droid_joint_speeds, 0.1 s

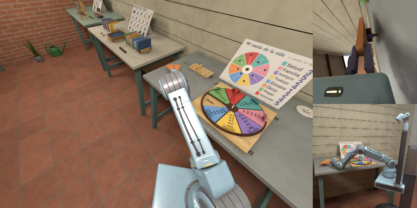R joints -33 62 -21 84 53 -53 -84, 807 183 897, 99 -13 -7, -8 -2 -100, 14. Torso joints 463. Base. Camera 16 197 1448, 64 11 -76, 16 -99 0

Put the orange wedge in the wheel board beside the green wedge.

[-0.07, -0.11, 0.00, 0.34, -0.01, -0.23, 0.21, 1.00, 0.000, 0.000, 0.000, 0.00]
